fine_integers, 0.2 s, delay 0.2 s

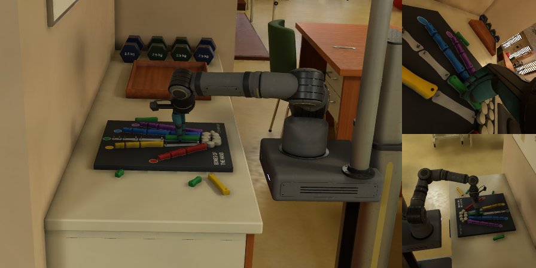R 430 44 31, -5 -3 -100, -2 -100 3, 11, tips 13 28 105, 18 51 105, 3 51 105. Base. Camera 466 1688 658, -5 -93 -35, -100 4 4
43016,4437,3130,31123,-319,-846,1070,1293,2771,10476,1753,5082,10547,346,5121,10513,0,0,0

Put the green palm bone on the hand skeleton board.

43108,4417,2952,31087,-328,-920,0,1286,3041,10480,1750,4951,10540,339,4972,10480,-1,-23,0
